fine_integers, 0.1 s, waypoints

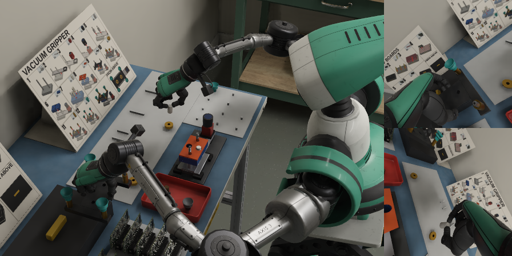R 552 -76 123, 13 -21 -97, 84 55 0, 3, tips 18 33 107, 18 58 108, 6 45 63, -11 43 56, -22 42 51. L 586 304 120, -1 -1 -100, -100 -1 1, 50, tips 16 -13 124, 24 -79 125, 6 -78 125, -10 -43 56, -22 -41 51. Base. Camera 28 1088 1169, 27 -70 -66, -93 -37 0
55205,-7551,12314,13915,25660,-1734,310,1756,3324,10651,1824,5768,10837,615,4500,6294,-1051,4298,5626,-2207,4216,5099,58608,30399,12029,22207,-21987,18,5012,1578,-1336,12408,2369,-7857,12547,601,-7839,12547,-1020,-4272,5619,-2177,-4148,5099,0,0,0

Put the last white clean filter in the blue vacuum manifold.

53045,-5523,13197,13932,25738,-1858,48,1840,4175,10201,2028,4682,10222,616,4427,6386,-981,4240,5611,-2168,4216,5088,58573,30415,12181,22205,-22158,-78,3556,1779,-4337,11703,2324,-6535,12338,603,-6170,12052,-1055,-4226,5570,-2103,-4049,5191,2,51,0
